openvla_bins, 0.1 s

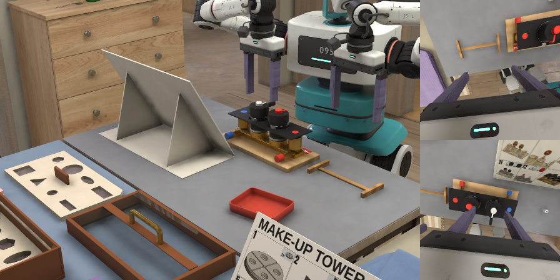R 147 -133 1813, 3 91 40, -66 -29 70, 84. L 380 -77 1672, 3 91 41, -62 -30 73, 128. Base. Camera 791, -3 -91 -41

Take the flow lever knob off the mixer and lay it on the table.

127 130 131 128 130 129 142 128 128 128 128 128 128 255 128 128 128
